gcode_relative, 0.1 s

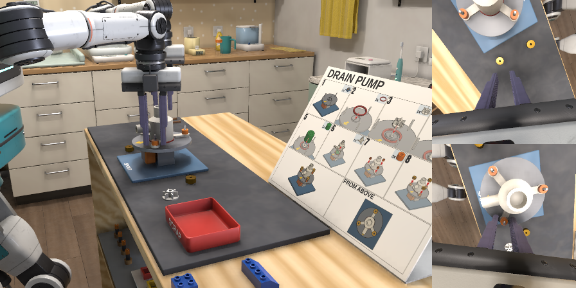R 511 -102 101, 0 0 -100, 100 0 0, 28. L 515 126 128, 0 0 -100, -100 0 0, 28. Camera 613 -1081 416, 4 95 -32, 100 -4 0

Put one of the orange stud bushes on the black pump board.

T1 G91 G1 X0.0 Y0.0 Z0.0 A0.0 B0.0 C0.0 S26.2
